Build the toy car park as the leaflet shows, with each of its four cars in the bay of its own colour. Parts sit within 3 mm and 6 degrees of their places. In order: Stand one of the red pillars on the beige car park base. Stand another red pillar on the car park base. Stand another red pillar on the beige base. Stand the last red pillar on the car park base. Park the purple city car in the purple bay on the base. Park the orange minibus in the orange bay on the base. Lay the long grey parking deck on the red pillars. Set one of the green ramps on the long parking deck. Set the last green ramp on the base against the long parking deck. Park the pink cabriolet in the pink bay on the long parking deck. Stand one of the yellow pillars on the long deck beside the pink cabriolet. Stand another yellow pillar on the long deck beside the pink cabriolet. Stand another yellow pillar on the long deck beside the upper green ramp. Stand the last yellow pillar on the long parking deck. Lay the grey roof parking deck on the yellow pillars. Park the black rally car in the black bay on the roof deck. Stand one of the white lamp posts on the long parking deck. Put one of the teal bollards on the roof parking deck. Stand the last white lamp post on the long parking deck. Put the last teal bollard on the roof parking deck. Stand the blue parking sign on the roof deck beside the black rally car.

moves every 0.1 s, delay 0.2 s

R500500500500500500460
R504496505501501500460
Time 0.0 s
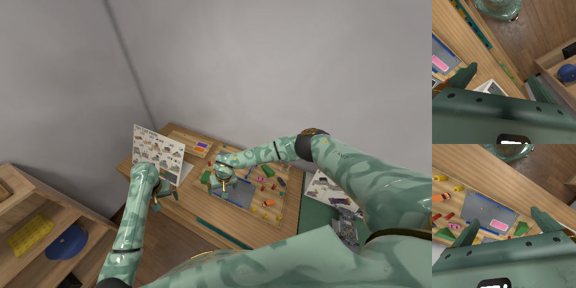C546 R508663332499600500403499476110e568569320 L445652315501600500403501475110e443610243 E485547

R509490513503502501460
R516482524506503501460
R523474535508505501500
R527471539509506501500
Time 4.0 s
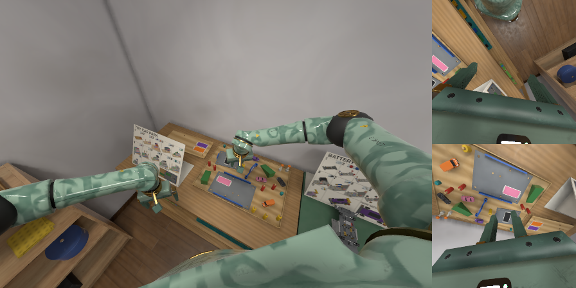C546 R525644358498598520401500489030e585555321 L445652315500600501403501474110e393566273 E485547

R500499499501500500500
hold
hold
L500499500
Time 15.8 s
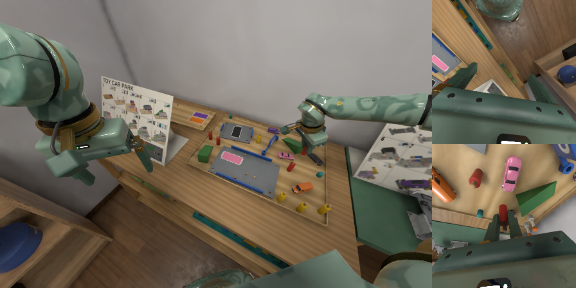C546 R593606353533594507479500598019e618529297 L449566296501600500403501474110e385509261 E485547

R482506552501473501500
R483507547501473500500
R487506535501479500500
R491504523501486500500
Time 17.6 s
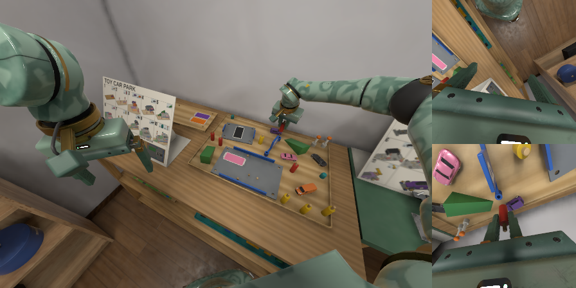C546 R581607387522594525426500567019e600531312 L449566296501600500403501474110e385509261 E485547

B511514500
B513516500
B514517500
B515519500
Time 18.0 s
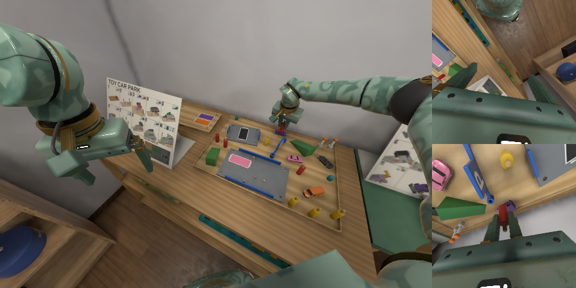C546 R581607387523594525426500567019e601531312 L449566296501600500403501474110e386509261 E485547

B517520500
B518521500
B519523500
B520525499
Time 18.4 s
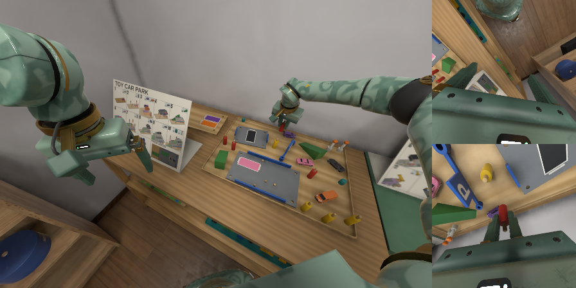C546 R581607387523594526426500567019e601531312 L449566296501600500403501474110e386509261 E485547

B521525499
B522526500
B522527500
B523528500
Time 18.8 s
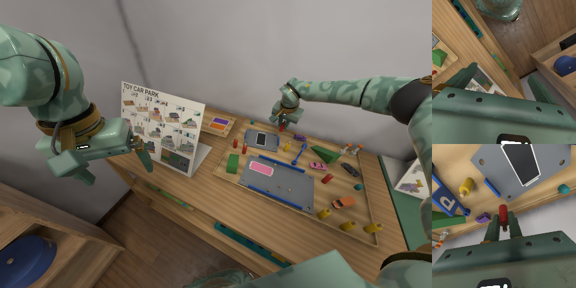C546 R581607387523594526426500567019e602531311 L449566296501600500403501474110e386509261 E485547

B524529500
B524530500
B525530500
B525530500
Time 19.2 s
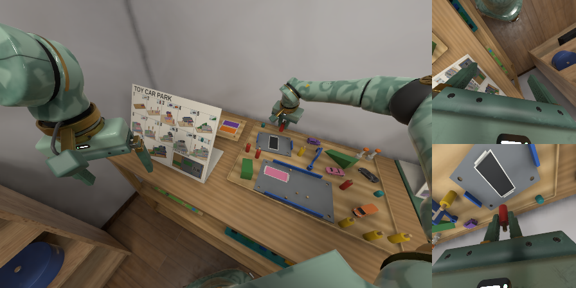C546 R581607387523594526426500567019e602531311 L449566296501600500403501474110e387509260 E485547

B525531500
B526531500
B526531500
B526532500
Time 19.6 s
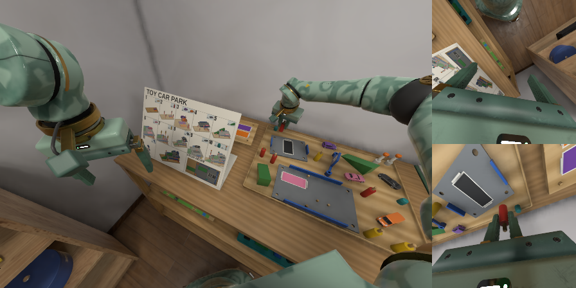C546 R581607387523594526426500567019e600531312 L449566296501600500403501474110e385509262 E485547

B526532500
B526531500
B525530500
B525530499
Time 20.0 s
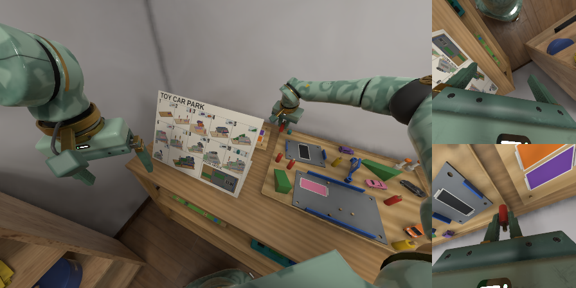C546 R581607387523594525426500567019e602531311 L450566296501600500403501474110e387509260 E485547

B525530499
B524530500
B523529500
B523527500
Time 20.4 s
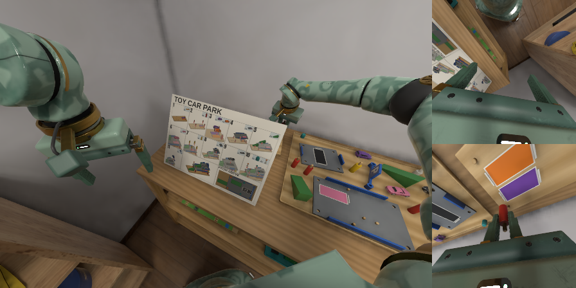C546 R581607387523594525426500567019e602531311 L449566296501600500403501474110e387509260 E485547

B522526500
B521526500
B520525500
B519524500
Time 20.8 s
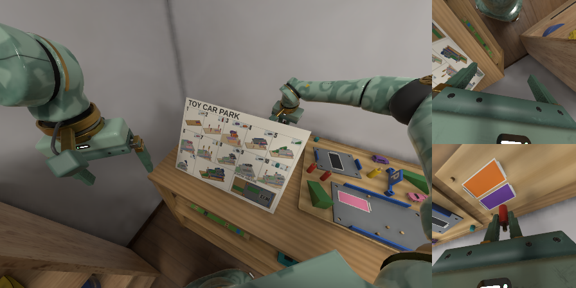C546 R581607387523594525426500567019e602531311 L449566296501600500403501474110e386509260 E485547

B519522500
B518521500
B516519500
B515518500
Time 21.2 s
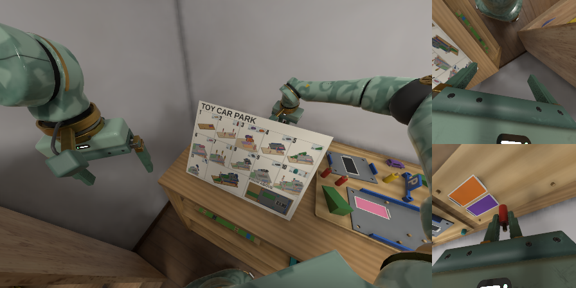C546 R581607387523594526426500567019e602531312 L450566296501600500403501474110e386509261 E485547

B514517500
B512515500
B511513500
B509511500
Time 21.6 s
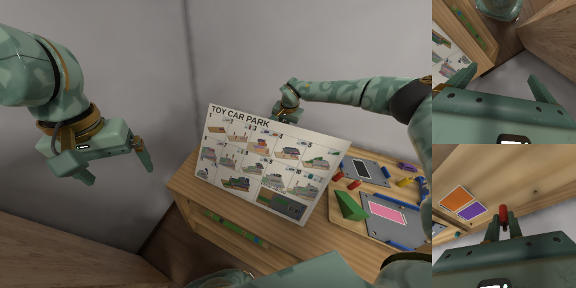C546 R581607387523594525426500567019e601531312 L450566296501600500403501474110e386509261 E485547

B508510500
B507508500
B505506500
B503505500
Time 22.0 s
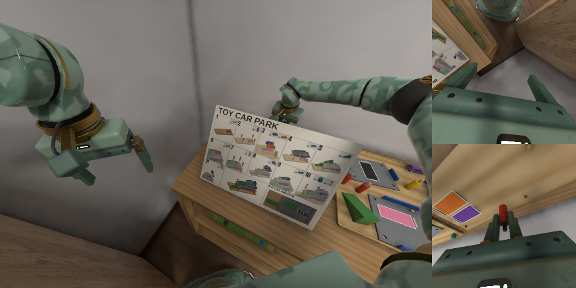C546 R581607387523594526426500567019e601531312 L449566296501600500403501474110e385510261 E485547

B502503500
hold
hold
hold
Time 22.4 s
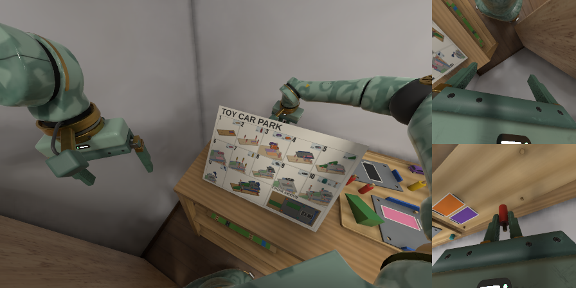C546 R581607387523594526426500567019e600531312 L450566296501600500403501474110e385509261 E485547

hold
hold
hold
R496501507500495500500
R491503514500489500500
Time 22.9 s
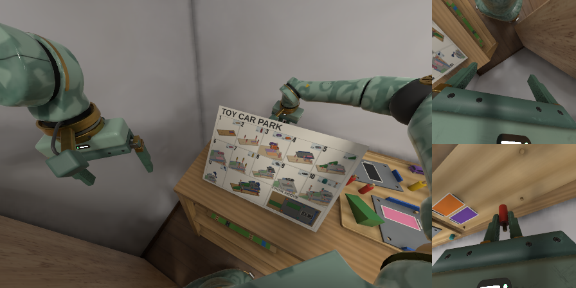C546 R581607387523594525426500567019e600531312 L449566296501600500403501474110e385509261 E485547

R487504520500482500500
R486506522500479500500
R489507518500486500500
R493507511
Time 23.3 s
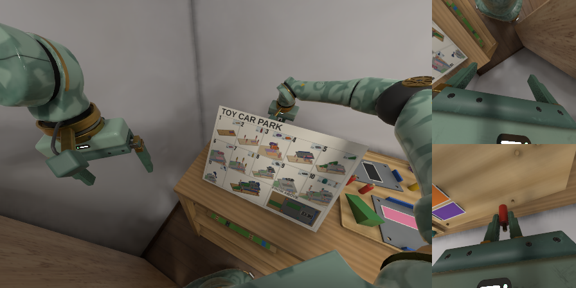C546 R577608394517594529414500551019e596533314 L449566296501600500403501474110e385509261 E485547

R496504506501499500500
hold
hold
R501499499
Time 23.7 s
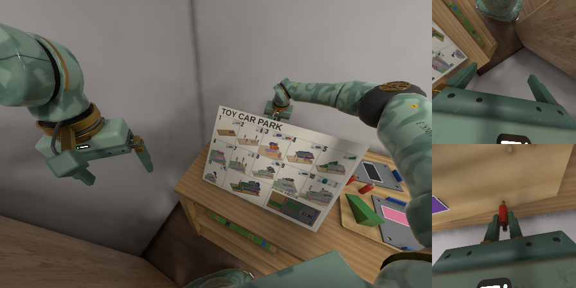C546 R574611399515594531410500543019e591537317 L449566296501600500403501474110e385509261 E485547

hold
R500501500
R500504500501500500500
R500505501
R500505501
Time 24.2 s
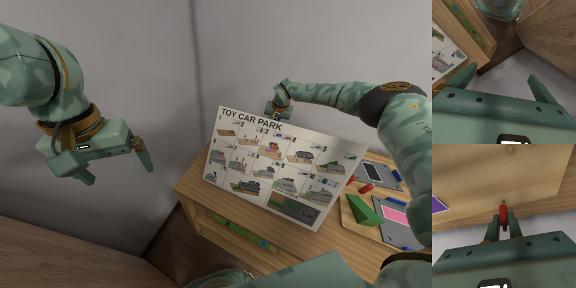C546 R574611399515594531410500543019e590537317 L449566296501600500403501474110e385509261 E485547

R500505500
R500505500
R500505500
R500505499
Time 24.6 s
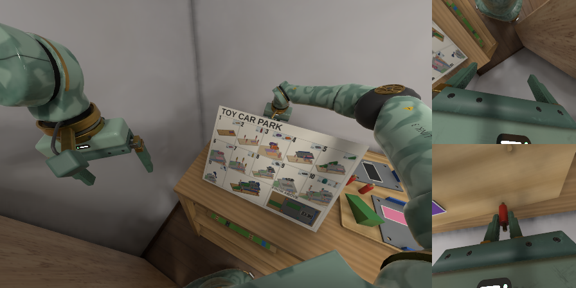C546 R574614399515594532410500544019e590539317 L449566296501600500403501474110e385509261 E485547

R500505499
R500505499
R500504499
hold
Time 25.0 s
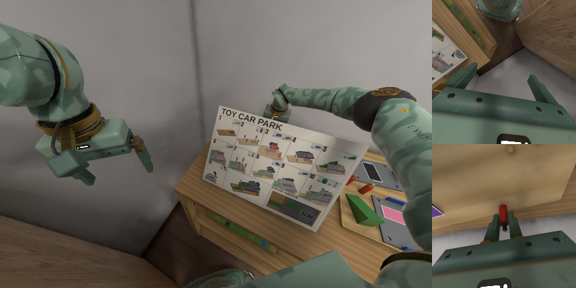C546 R574616399515594532410499543019e589540318 L449566296501600500403501474110e385509261 E485547

hold
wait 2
R501500500500500500510
hold
hold
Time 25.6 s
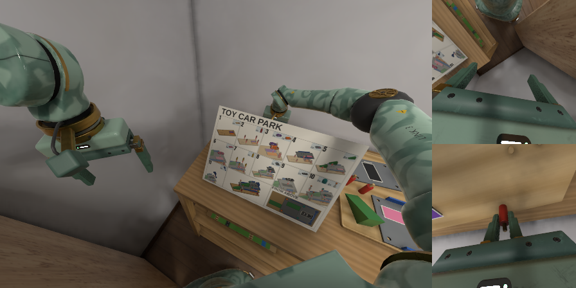C546 R574617399515594532410499543019e589541318 L449566296501600500403501474110e385509261 E485547

hold
R499495499
R499483499
R503471496500501500500
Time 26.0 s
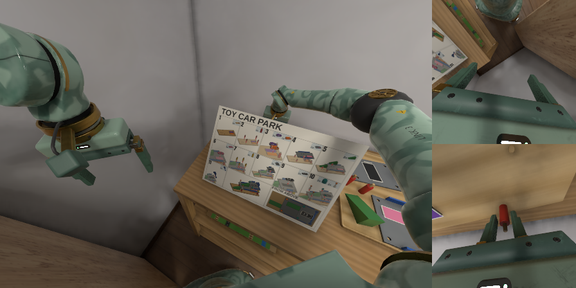C546 R574617399515594532410499543029e589541318 L449566296501600500403501474110e385509261 E485547

R510461487499504501500
R520463474497508502507
R530480460495513503500
R537497450494516503500
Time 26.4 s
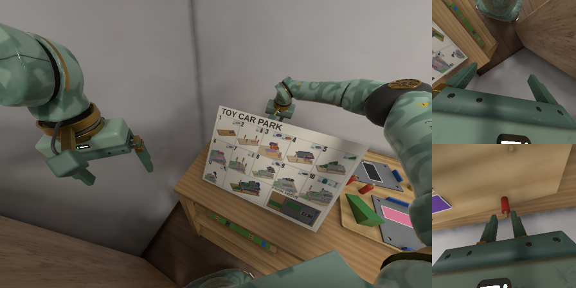C546 R576606397515594531411499546029e594534315 L450566296501600500403501474110e385509261 E485547

R539504447494517504500
R539505446494518505500
R539504446494518505500
R539505446494517505500
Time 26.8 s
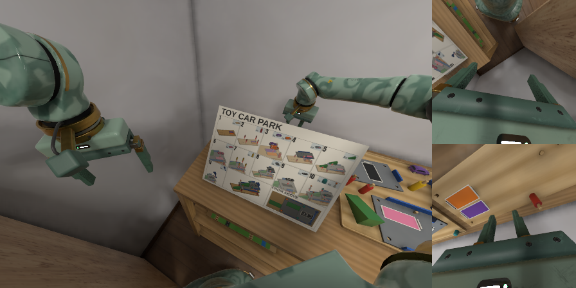C546 R590602377516596521423499563036e612529303 L449566296501600500403501474110e385510261 E485547

R538505447494517506500
R538505447495517506500
R538504447496517505500
R537504448496516505500
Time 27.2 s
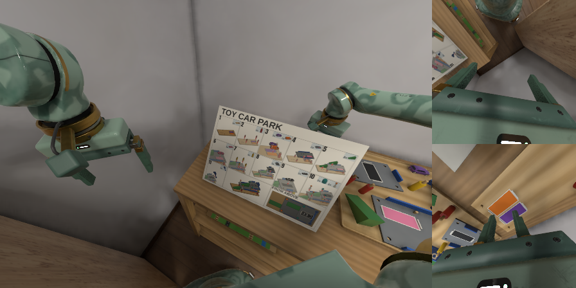C546 R607604355512599510441499581036e628533284 L449566296501600500403501474110e385510261 E485547

R536505450496517506500e513520449
R532504455497516506500e509518452
R524503466497512505500e504514466
R516502478498508503500
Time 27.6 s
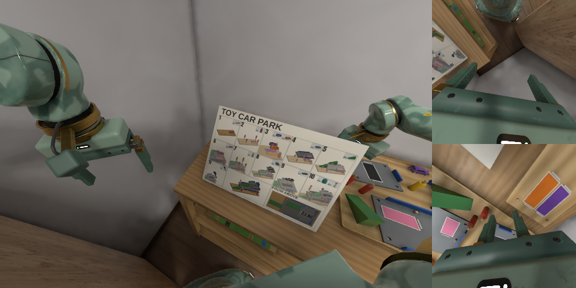C546 R623606333505600503463499593036e636541261 L449566296501600500403501474110e385510261 E485547

R507501490
hold
hold
R500511500
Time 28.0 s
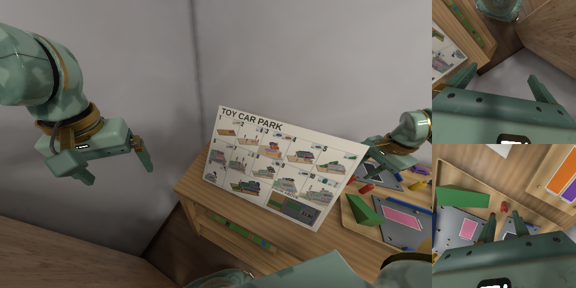C546 R630607323499600501475499597036e637545250 L449566296501600500403501474110e385509261 E485547

R500522501500501500500
R500525501
R500523500
R500517499
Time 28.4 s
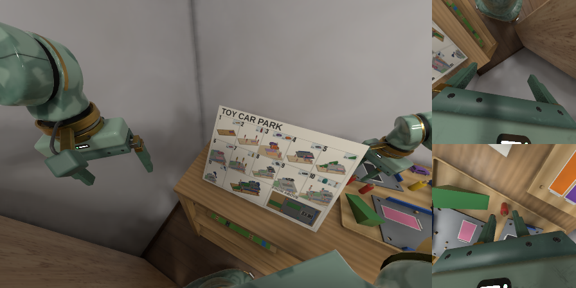C546 R630612323500600501475499597036e637544251 L450566296501600500403501474110e385509261 E485547

R500511499
R500506499e500497504
R500503499e500496503
Re500498501
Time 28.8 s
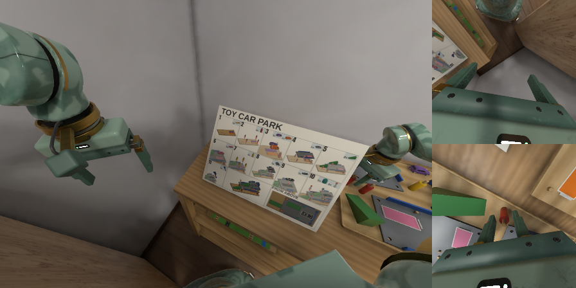C546 R630620323500600501476499597036e637544253 L450566296501600500403501474110e385509261 E485547

hold
hold
R500500500500500500464
hold
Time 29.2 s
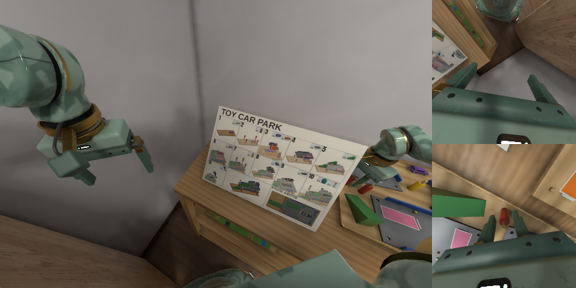C546 R630621323500600501476499597036e637544254 L449566296501600500403501474110e385510262 E485547

hold
Re501495501
hold
hold
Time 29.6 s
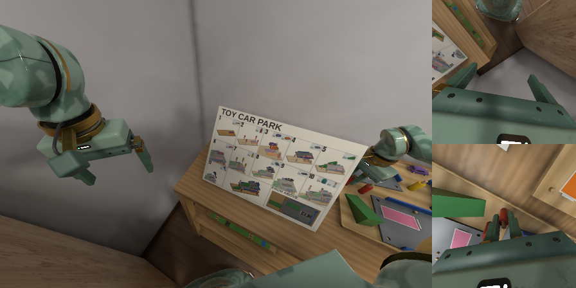C546 R630621323500600501476499597019e637544254 L449566296501600500403501474110e385510262 E485547

hold
hold
R497488501
R492478505
R478478515500496500500
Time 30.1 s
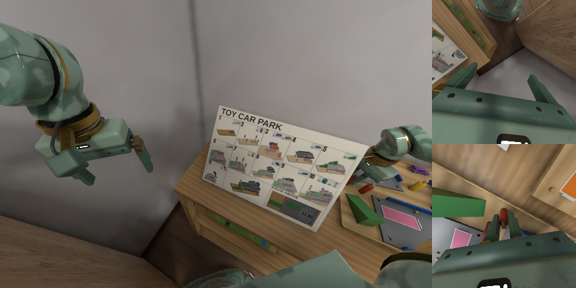C546 R630621323500600501476499597019e637542254 L449566296501600500403501474110e385509261 E485547

R463484526499491500500
R453491532499488500500
R450495534500488500500
R450496534500489500500
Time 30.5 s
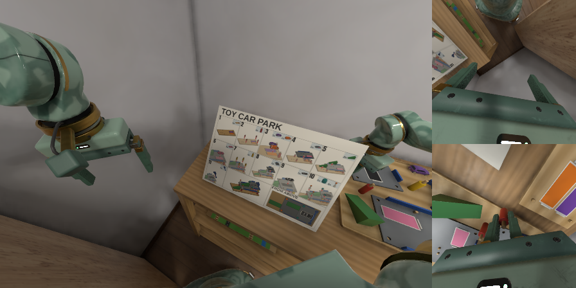C546 R621613330500600500469500595019e636540261 L449566296501600500403501474110e385509262 E485547

R450497534500489501500e477488551
R449497534501489501500e474487547
R450496534501489500500e470489545
R450497534501489500500e466493543
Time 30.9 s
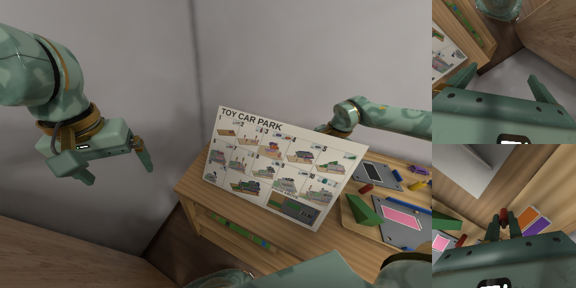C546 R599611344500600499453501588019e629535282 L449566296500600500403501474110e385509261 E485547

R450497535501488501500e463496540
R452498533500488501500e460498537
R456500530500489500500
R467504523501493500500
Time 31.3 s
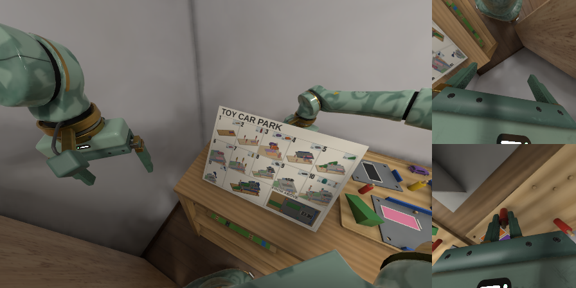C546 R577610360500600500439500579019e614532302 L449566296500600500403501474110e385510261 E485547

R480507513501496500500
R492505506
hold
hold
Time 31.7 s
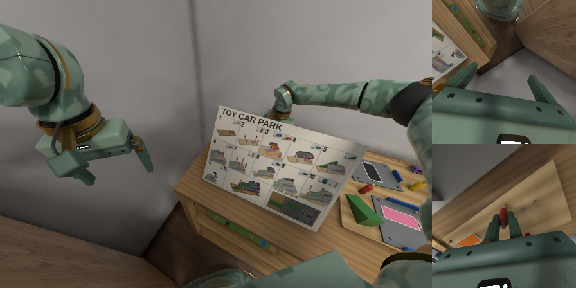C546 R562612369500600499430501572019e600533312 L450566296501600500403501474110e385509261 E485547

hold
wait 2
R502499499
hold
hold
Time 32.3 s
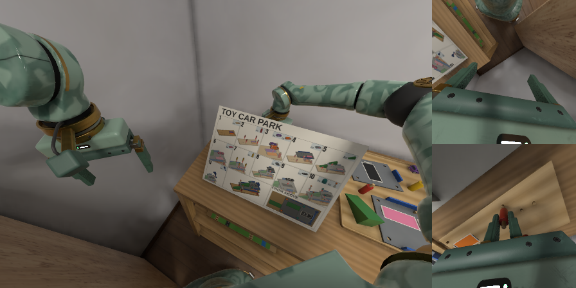C546 R562612370500600500430500571019e599533313 L449566296501600500403501474110e385510261 E485547

R500499500
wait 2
R499501498
R497503497
R497504496
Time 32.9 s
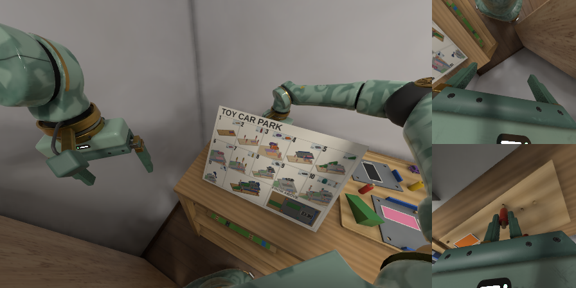C546 R562612370500600500430500571019e599533313 L449566296501600500403501474110e385510261 E485547

R497503497
R498504498
R499505498
R500505499
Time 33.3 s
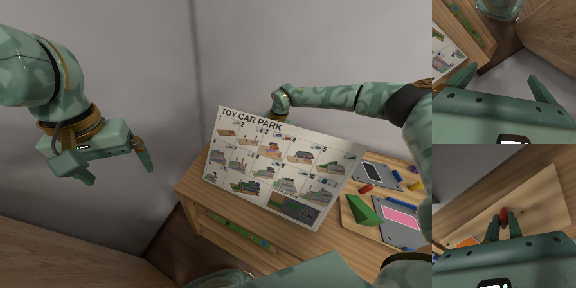C546 R561614369500600500430500571019e599534313 L449566296501600500403501474110e385510261 E485547

R500505499
R500505499
R500505500
R500504500
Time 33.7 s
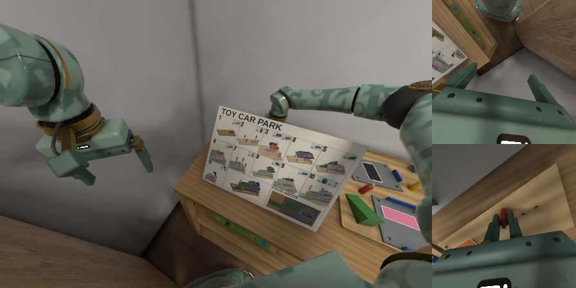C546 R560616368500600500430500571019e599535313 L449566296501600500403501474110e385510261 E485547

hold
hold
R500500499500500500510
hold
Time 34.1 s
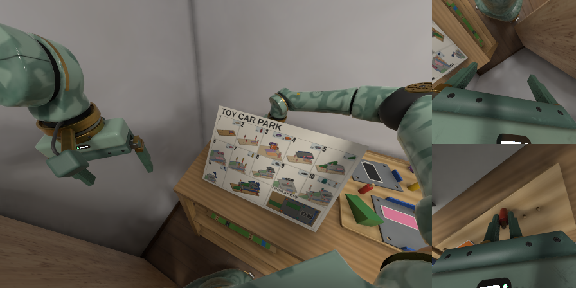C546 R561618369500600500430500571019e599536313 L449566296501600500403501474110e385510261 E485547

hold
hold
R500497500
R500486500
R503473499500502500500
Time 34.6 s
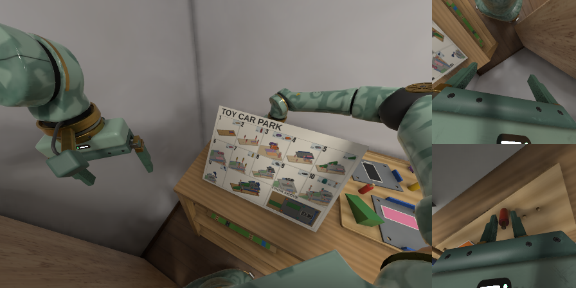C546 R560618368500600500430500571029e599536313 L449566296501600500403501474110e385510261 E485547

R515464495501507499500
R529465489502515498507
R545479483503524496500
R556495477503531494500
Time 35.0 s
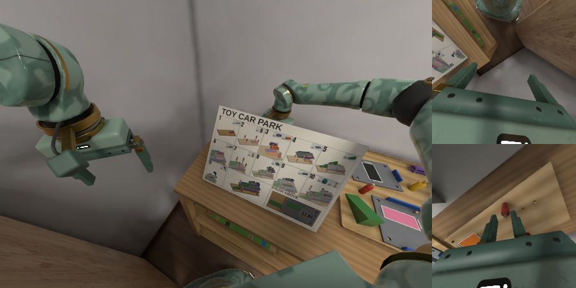C546 R563608368501600501433500574029e603531311 L450566296501600500403501474110e385509261 E485547

R560502473502534494500
R560503470501535493500
R559503467501535493500
R557504464500534493500
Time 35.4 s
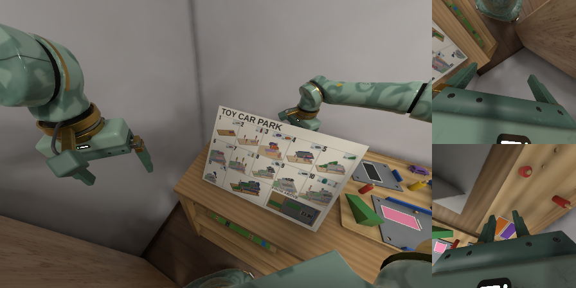C546 R585603359508600503470500595036e618529298 L449566296501600500403501474110e385510261 E485547

R555503461499534492500
R553503458498534492500
R551503455497533493500
R548503454496531494500
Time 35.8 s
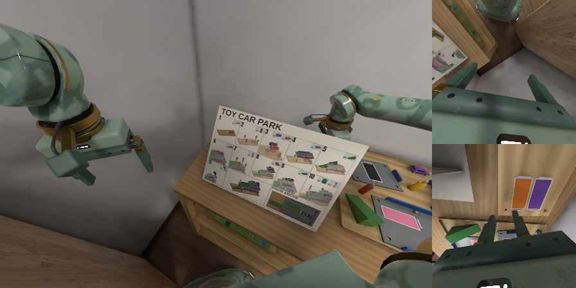C546 R610605344518598496521500598036e629533281 L449566296501600500403501474110e385510261 E485547

R545503453496533494500
R540503455495533494500
R530502464496525495500
R520500476497516496500
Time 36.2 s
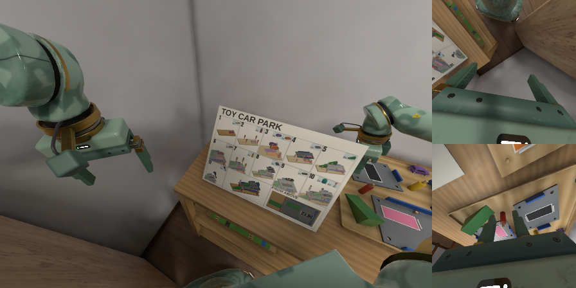C546 R630606324521596482564501577036e635539265 L449566296501600500403501474110e385510261 E485547

R510500487498508498500
hold
hold
hold
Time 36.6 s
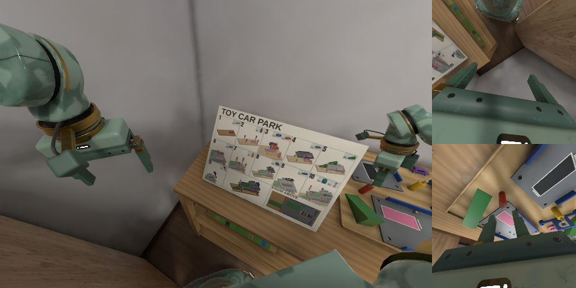C546 R640607313519594473582500557036e637541257 L449566296501600500403501474110e385510261 E485547

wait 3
R499500500
hold
hold
R500501500
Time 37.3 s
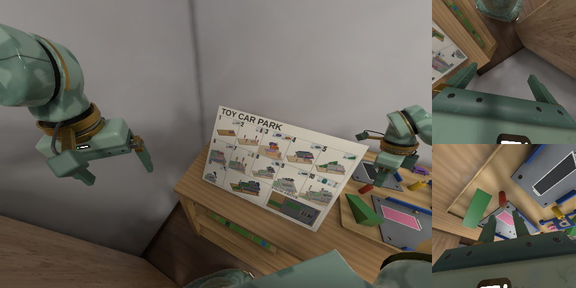C546 R640607313519594472582500557036e637541258 L449566296501600500403501474110e385510261 E485547

R501511500500501500500
R501521501501501500500
R501525501
R500524500
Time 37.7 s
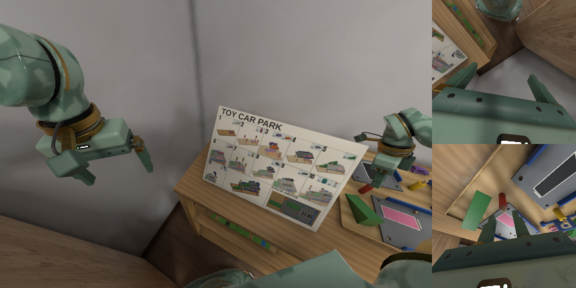C546 R640612314519594472583500556036e637541259 L449566296501600500403501474110e385510261 E485547

R500518499
R500511499e500497505
R500506500e500496504
R500503500e500497502
